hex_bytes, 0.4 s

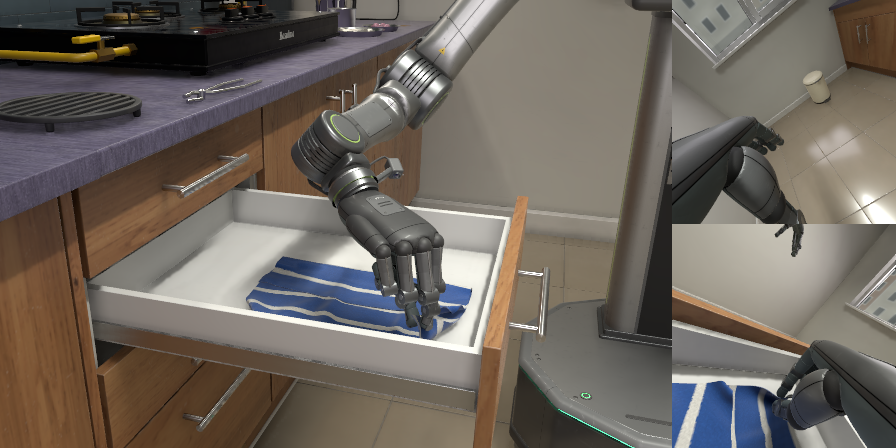R 104 393 726, 16 96 -23, 56 -28 -78, 0, tips 18 44 148, 20 66 149, 8 52 89, -11 48 79, -26 46 71. L 704 85 401, 0 100 0, 31 0 95, 114, tips 18 13 147, 25 -124 148, 5 -125 149, -15 -125 145, -33 -123 122. Camera 998, 0 35 94, 100 -1 0

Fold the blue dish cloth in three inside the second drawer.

79381E881800800800FFF800800800800800800800800800800800800800800800800800800800800800000800800800800800800800800800800800800800800800
